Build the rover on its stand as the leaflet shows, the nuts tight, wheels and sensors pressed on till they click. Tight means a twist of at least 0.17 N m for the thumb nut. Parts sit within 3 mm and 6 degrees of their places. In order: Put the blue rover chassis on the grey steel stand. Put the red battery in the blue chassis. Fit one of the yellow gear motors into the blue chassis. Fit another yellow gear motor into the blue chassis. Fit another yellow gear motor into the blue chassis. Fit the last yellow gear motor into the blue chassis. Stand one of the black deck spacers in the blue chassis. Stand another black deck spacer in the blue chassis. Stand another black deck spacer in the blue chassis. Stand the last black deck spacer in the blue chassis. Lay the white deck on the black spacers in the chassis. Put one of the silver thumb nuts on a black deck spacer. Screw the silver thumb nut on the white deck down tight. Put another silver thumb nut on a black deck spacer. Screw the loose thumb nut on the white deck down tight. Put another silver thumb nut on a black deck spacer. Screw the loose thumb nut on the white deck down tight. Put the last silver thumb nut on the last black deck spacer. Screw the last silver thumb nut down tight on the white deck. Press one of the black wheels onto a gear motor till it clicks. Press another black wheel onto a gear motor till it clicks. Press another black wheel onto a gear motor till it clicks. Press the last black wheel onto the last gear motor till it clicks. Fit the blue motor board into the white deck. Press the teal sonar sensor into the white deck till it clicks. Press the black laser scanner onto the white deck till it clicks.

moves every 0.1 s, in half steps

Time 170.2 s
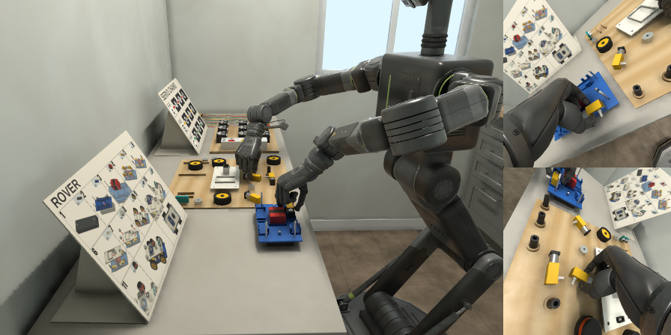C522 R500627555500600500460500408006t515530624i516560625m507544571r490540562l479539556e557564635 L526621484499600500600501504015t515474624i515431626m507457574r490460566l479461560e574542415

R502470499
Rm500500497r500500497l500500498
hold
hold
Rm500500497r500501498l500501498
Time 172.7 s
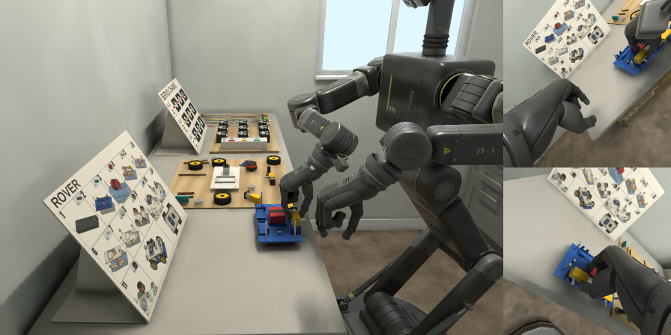C522 R528615464500600500400500496007t515530624i516560625m507545563r490543556l478542551e542566545 L541596409500600500597500477015t515474624i515431626m507457574r490460566l479461560e640539388

hold
R501498502
hold
hold
R498498504 L500498503
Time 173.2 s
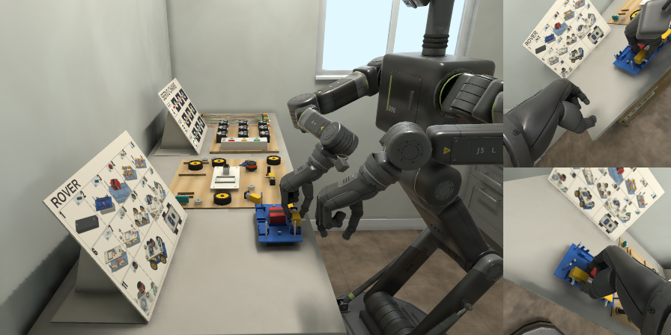C522 R528615464500600500400500495007t515530624i516560625m507545563r490543556l478542551e542566544 L541596409500600500597500477015t515474624i515431626m507457574r490460566l479461560e640539388

R498498507 L499498506
R499498506
L501498504
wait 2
R501506504498502497500
R501512504496502495500
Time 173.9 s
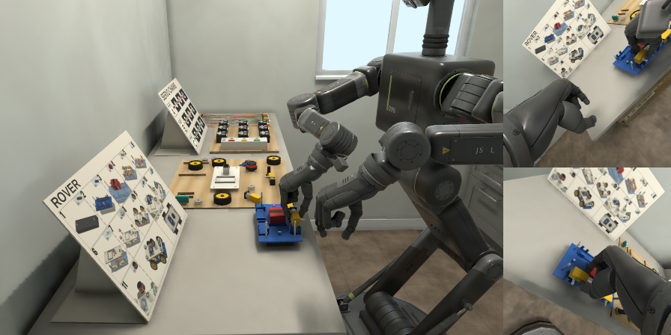C522 R527616464501600500400501496007t515530624i516560625m507545563r490543556l478542551e542567545 L541596410500600500597500477015t515474624i515431626m507457574r490460566l479461560e640539388

R501510504
R502504503
R501508502
R501516502
R501520502t502510497i501492498
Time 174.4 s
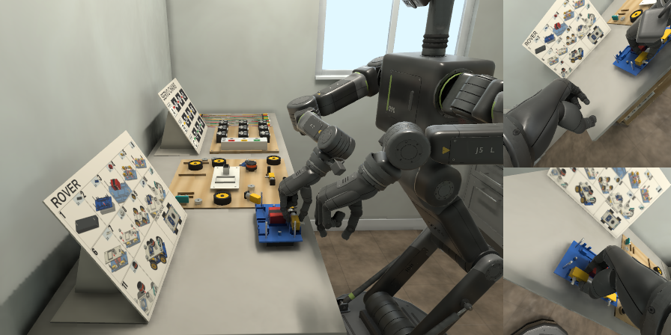C522 R527619465502600499400502496007t515530624i516560625m507545563r490543556l478542551e542569546 L541596410500600500597500477015t515474624i515431626m507457574r490460566l479461560e640539388

R502518503
R502512503
hold
hold
Rt501506499i501493498
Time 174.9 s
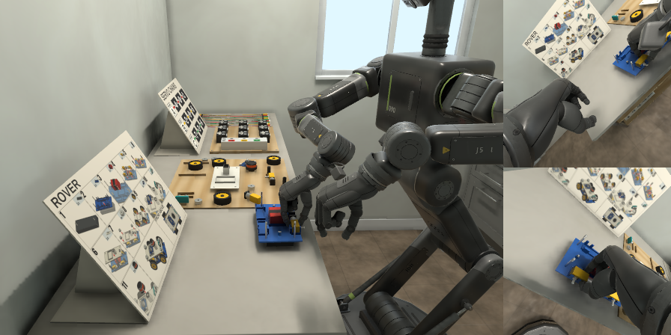C522 R528622465502600499400502496006t515531624i515561626m507545563r490543556l478542551e543570546 L541596410500600500597500477015t515474624i515431626m507457574r490460566l479461560e640539388

R500498503t500502500i500498500
Rt500499500i500501500
hold
R501498502t500499500i500502500
Rt500498500i499503500
Rt500495500i499507500m500500502r500499501l500499501
